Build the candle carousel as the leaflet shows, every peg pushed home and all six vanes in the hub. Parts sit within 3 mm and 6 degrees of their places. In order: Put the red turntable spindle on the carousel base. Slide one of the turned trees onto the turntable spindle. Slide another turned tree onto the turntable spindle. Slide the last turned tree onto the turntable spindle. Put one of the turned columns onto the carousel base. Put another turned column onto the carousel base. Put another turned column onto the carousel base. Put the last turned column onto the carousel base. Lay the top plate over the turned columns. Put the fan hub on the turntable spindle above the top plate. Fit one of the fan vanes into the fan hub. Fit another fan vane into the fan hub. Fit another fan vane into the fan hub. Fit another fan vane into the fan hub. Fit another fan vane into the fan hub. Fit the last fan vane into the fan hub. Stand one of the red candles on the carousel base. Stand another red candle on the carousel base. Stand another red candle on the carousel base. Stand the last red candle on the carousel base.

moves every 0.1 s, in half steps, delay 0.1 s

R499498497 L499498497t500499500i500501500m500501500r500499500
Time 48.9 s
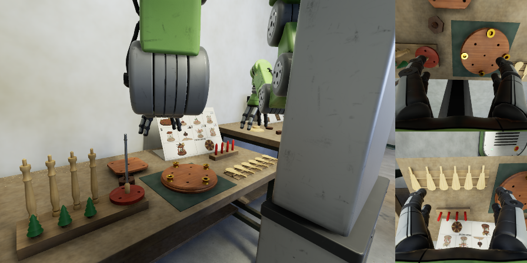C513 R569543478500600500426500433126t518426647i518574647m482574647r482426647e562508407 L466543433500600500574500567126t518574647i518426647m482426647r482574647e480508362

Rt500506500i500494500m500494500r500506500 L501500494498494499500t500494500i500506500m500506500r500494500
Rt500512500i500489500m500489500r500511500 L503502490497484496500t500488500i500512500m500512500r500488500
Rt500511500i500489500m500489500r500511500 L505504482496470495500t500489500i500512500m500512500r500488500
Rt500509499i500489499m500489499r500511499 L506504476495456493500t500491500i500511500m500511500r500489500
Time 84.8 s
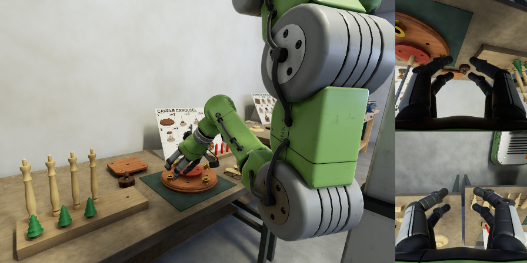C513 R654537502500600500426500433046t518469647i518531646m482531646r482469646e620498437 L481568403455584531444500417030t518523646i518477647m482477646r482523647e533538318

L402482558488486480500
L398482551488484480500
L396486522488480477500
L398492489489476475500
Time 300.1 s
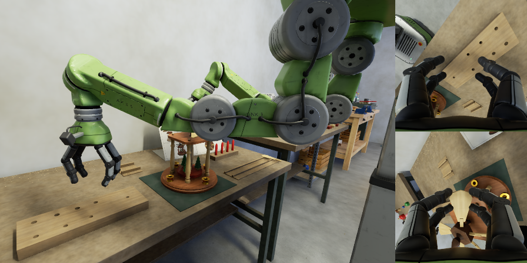C513 R491538471448585494584552518030t518477646i518522646m482524646r482476646e584520441 L435561366501600500400501509063t519539646i518461647m482461647r482538646e509517357

R535498499499534502500
R536498497500536500500
R535498495499538497500
R534498492498538499500
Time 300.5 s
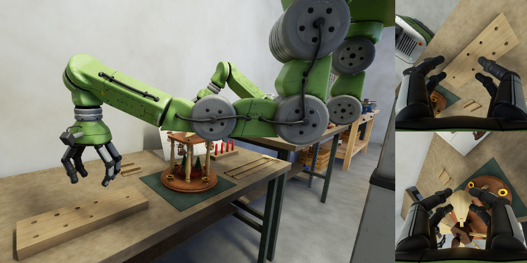C513 R497538471448585506585553498030t518477646i518522646m482524646r482476646e589524436 L435561365501600500400500509063t519539646i518461647m482461647r482538646e509517357

R535500490500538500500
R535498487500536500500
R536498486500536500500
R534498485498536499500
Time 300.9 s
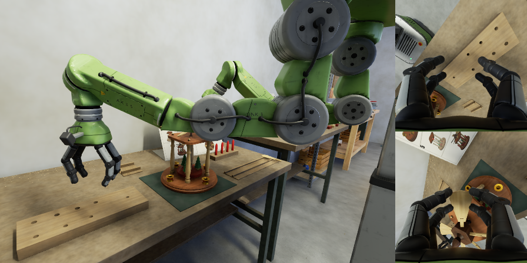C513 R504538470451585520581553476030t518477646i518522646m482524646r482476646e594527431 L435561366501600500400501509063t519539646i518461647m482461647r482538646e509517357

R530498483498538499500
R530498480499538497500
R529500477501538498500
R527500476500538500500
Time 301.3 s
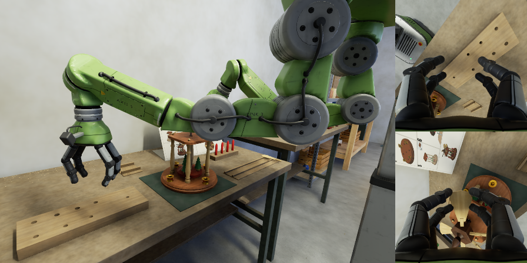C513 R510538466458585531572552455030t518477646i518522646m482524646r482476646e597528427 L435561365501600500400501509063t519539646i518461647m482461647r482538646e509517357

R525498475500536500500
R519498479498530499500
R513498482498522499500
R508500491500512500500i501493498m501490497r501510498
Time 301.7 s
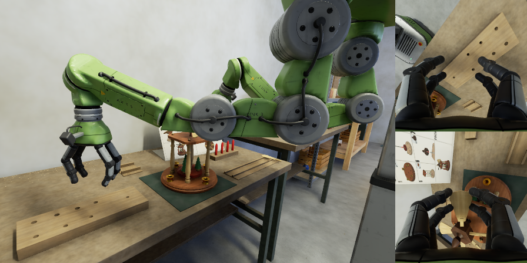C513 R514537463465585540561552441030t518477646i518522646m482524646r482476646e598528424 L435561365500600500400500509063t519539646i518461647m482461647r482538646e509517357

R503500495
hold
hold
hold
